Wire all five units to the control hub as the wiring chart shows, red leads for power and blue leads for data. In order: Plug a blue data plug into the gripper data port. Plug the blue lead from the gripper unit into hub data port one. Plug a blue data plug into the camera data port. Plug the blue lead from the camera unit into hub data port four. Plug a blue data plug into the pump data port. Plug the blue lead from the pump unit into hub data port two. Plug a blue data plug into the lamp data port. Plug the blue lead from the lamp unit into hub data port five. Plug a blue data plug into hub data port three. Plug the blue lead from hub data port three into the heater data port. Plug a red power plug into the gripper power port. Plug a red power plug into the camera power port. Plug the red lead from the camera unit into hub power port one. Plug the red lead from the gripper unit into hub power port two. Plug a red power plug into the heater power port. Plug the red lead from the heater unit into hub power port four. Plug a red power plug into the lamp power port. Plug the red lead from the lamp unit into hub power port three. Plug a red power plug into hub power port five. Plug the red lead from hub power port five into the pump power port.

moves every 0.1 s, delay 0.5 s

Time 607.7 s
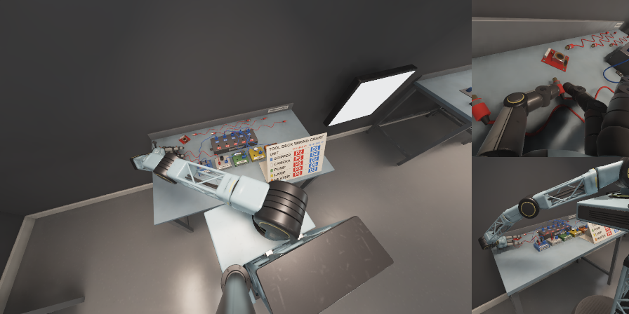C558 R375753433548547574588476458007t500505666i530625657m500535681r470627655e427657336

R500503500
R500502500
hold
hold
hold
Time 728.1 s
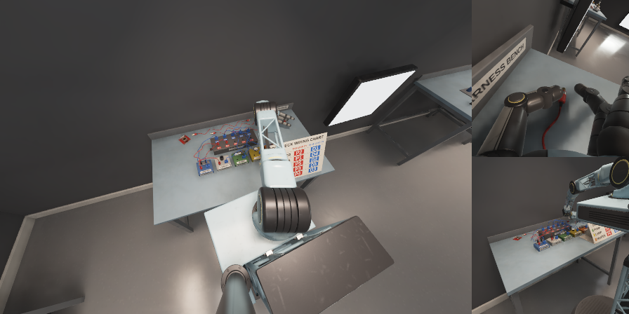C558 R605748516582547533548476416025t500510661i530626655m500558678r470625656e537640406

R501509500
R502510499
R502511498
R501509499
R501507498499500501500
R501505498
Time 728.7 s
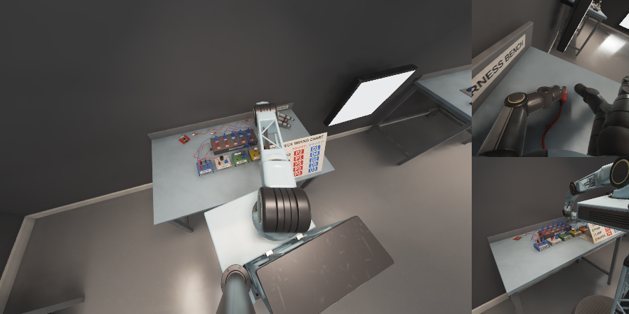C558 R605750515582547533548476416025t500510661i530626655m500558678r470625656e538643405

R500502500500500500500
R499501500
hold
hold
R501500499
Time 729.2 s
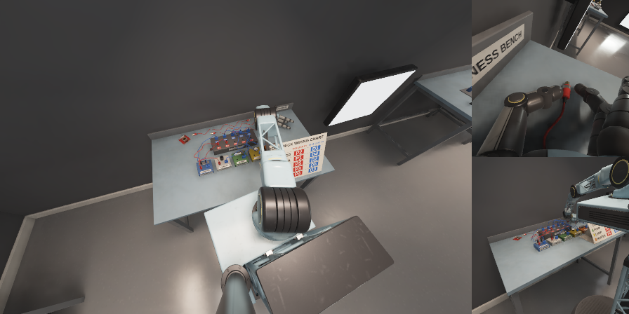C558 R606755515582547533548475416025t500510661i530626655m500558678r470625656e539648404

R500501499
hold
hold
R500500500
hold
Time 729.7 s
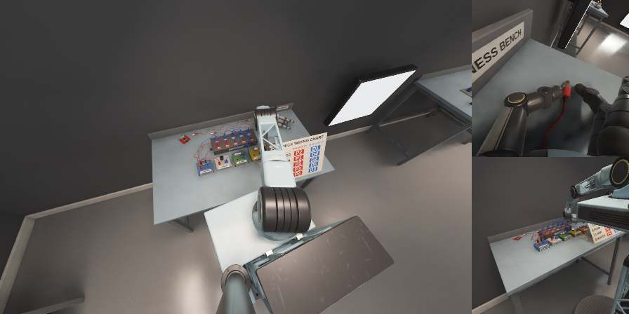C558 R606756515582547533548475416025t500510661i530626655m500558678r470625656e539649404

hold
Rm500484500
Rt500499502m500486501
Rt500498504m500487501
Rt500497505m500489501
Rt500496505m500488500
Rt500495506m500489500
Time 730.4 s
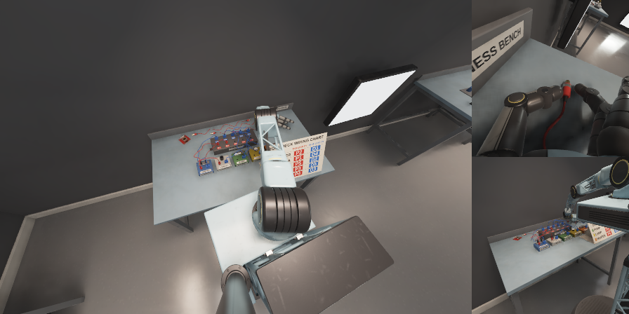C558 R606756514582547533548475416025t500510661i530626655m500558678r470625656e539649404

Rt500495505
Rt500495504
Rt500495502
Rt500495500
Rt500496499
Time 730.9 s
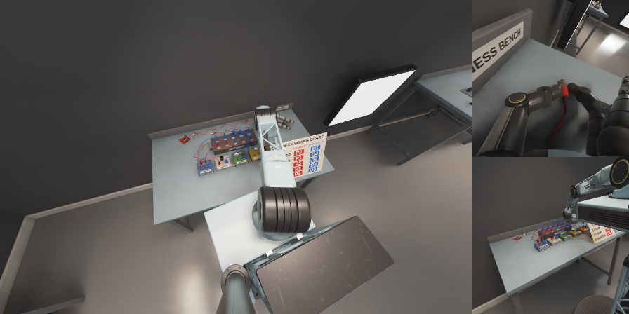C558 R606756515582547533548475416010t500509664i530626655m500543680r470625656e539649404

Rt500497498
Rt500500498
Rt500503498
Rt500505499
Rt500505500
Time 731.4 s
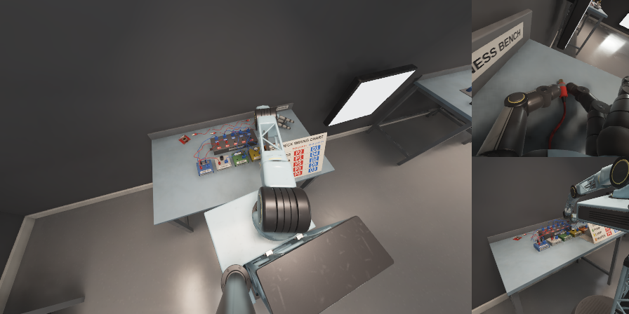C558 R606756515582547533548475416010t500507665i530626655m500541680r470625656e539649404

Rm500495499
Rt500501500m500500501
Rt500499499m500514500
Rm500517500
Rt500499500m500516500
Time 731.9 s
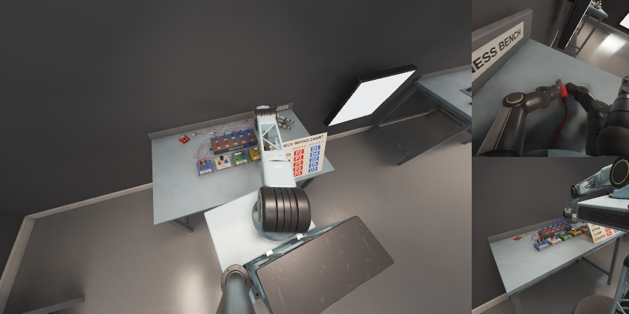C558 R606756515582547533548475416008t500508662i530626655m500539680r470625656e539649404

Rm500506499
Rm500498500
Rm500495500
Rm500496500
hold
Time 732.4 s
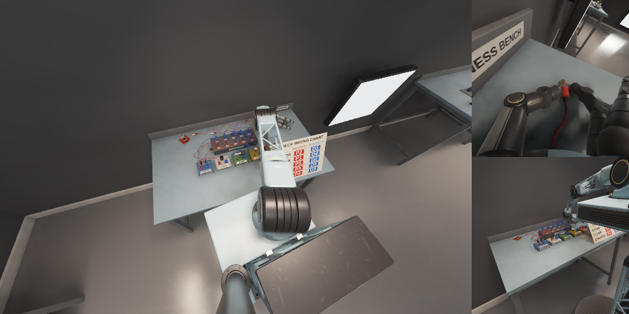C558 R606756515582547533548475416021t500509662i530626655m500553681r470625656e539649404

hold
hold
R500500500
R500499500
R498498500
R497498499
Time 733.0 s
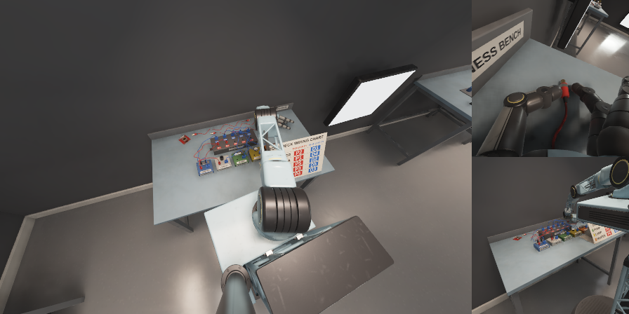C558 R606756515582547533548475416020t500509662i530626655m500552680r470625656e539649404

R496499498m500500499
R497501497
Rm500500498
R500502499
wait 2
Rm500489499
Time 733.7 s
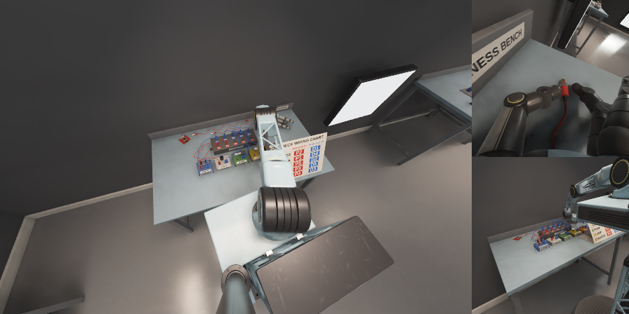C558 R605756514582547533548475416020t500508662i530626655m500552680r470625656e538647404

Rm500488501
hold
Rm500491501
Rm500490501
Rm500490501
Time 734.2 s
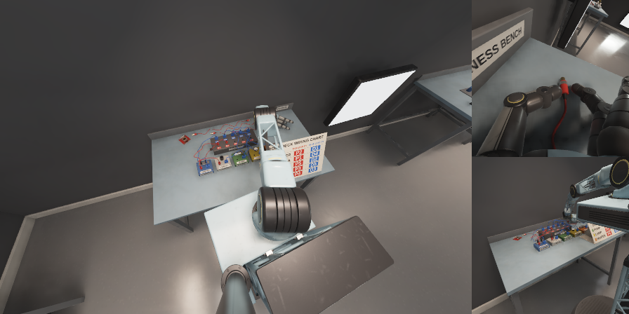C558 R604756514582547533548475416020t500509662i530626655m500552678r470625656e538647404

Rm500490500
Rm500491500
hold
hold
Rt500503499
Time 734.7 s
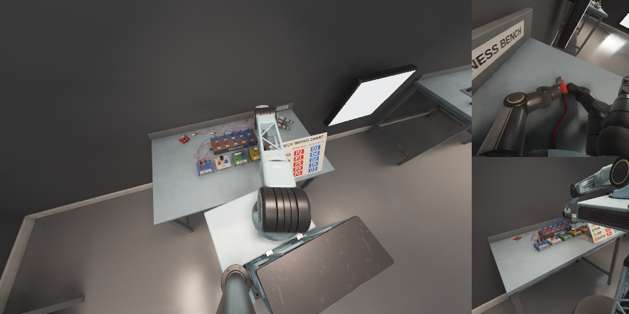C558 R604756514582547533548475416009t500508662i530626655m500541680r470625656e538647405

Rt500504500
Rt500504501
Rt500503502
Rt500501503
Rt500498503
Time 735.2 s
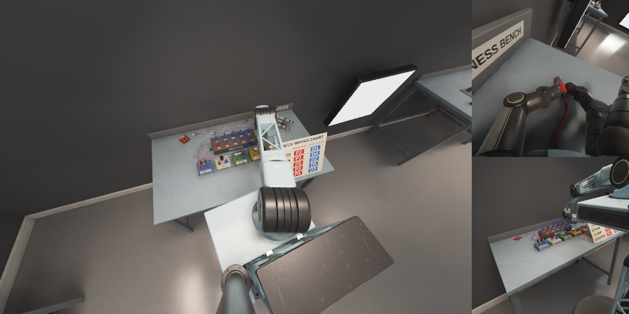C558 R604756514582547533548475416008t500508662i530626655m500539681r470625656e538647405

hold
hold
hold
R501501500
R501500500
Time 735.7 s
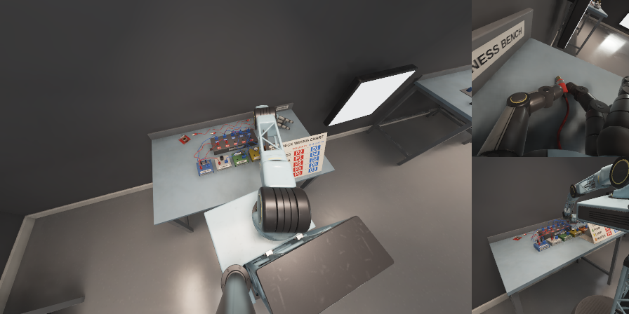C558 R604756514582547533548475416006t500511664i530626655m500540682r470625656e538647405

R501499500
R500498500
R500497500
R500496500
R500496500t500501498
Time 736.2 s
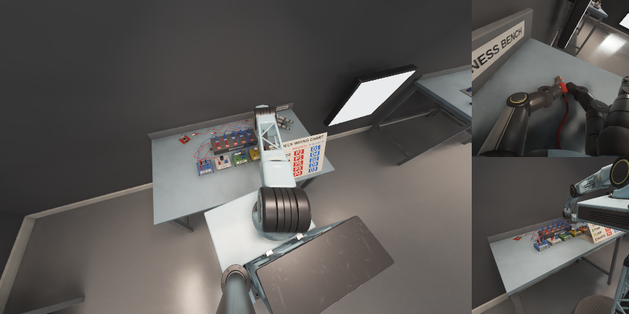C558 R604756514582547533548475416007t500510665i530626655m500540682r470625656e538647405

R500496500t500502497m500493499
R500497500
Rt500502497
Rt500501497
hold
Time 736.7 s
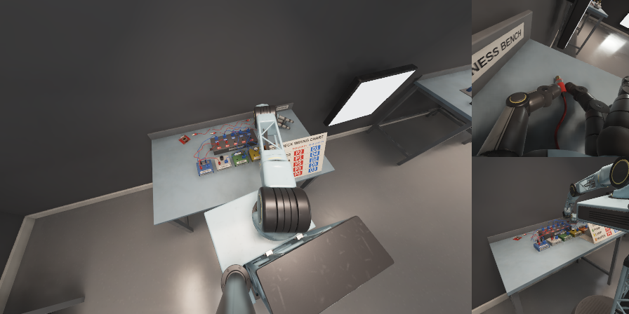C558 R604755513582547533548475416008t500508667i530626655m500539682r470625656e538645405

hold
hold
Rm500493497
Rt500501498m500483497
Rt500501497
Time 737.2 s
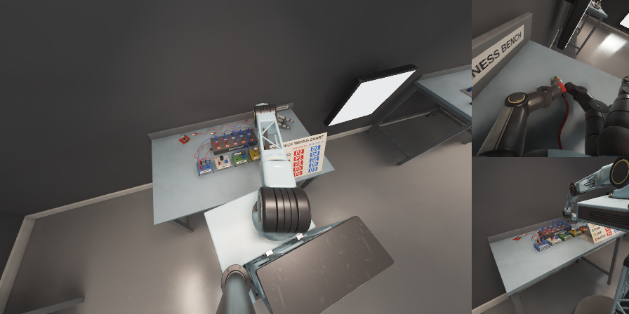C558 R604754513582547533548475416006t500508664i530626655m500538682r470625656e538644405

hold
Rt500503496m500487497
Rm500489497
Rt500505496
hold
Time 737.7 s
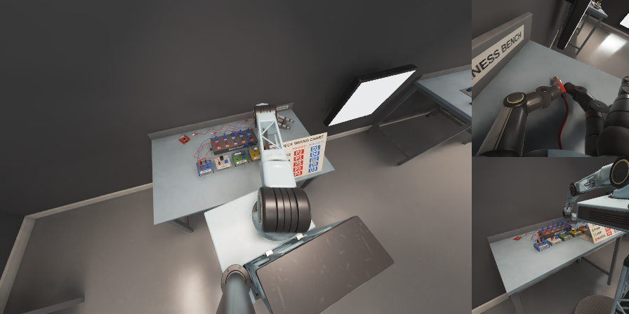C558 R604754513582547533548475416005t500507663i530626655m500535681r470625656e538644405

hold
R503496500
R506491500500501500500
R511487500
R513485499500502500500
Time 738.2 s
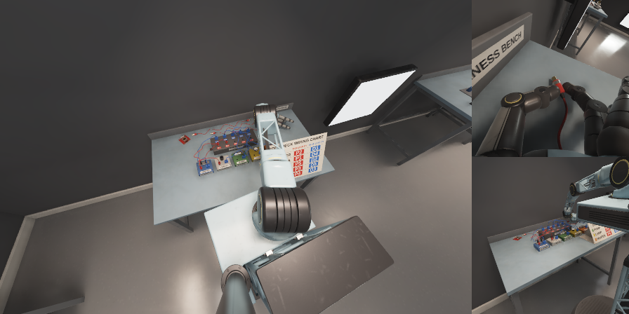C558 R604754513582547533548475416005t500505662i530626655m500534681r470625656e538644405

R516482499e504485502
R516480500499501500500
R517480501499501500500
R517481502
R517481503499500501500
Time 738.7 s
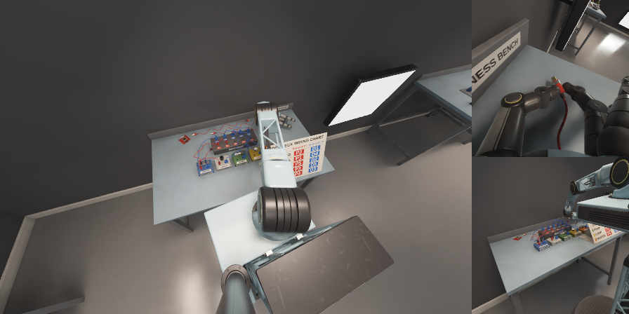C558 R608750513582547532547475415005t500506662i530626655m500533681r470625656e539641405

R517480503
R517479503499499501500
R517481503
R517480504499499501500
R518481503
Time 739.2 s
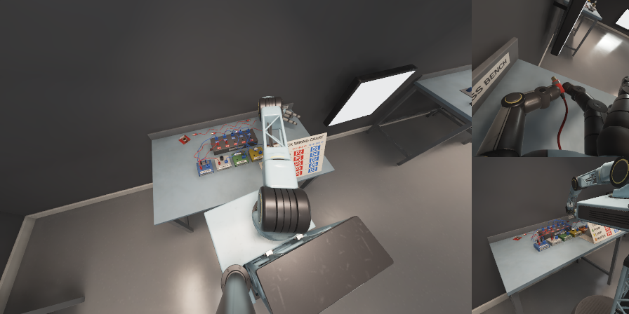C558 R616741514583548530546475415004t500506662i530626655m500533681r470625656e542634406

R518479503499499500500
R517481502499499501500
R517480502499499501500
R516479501499499501500
R514479500498499501500
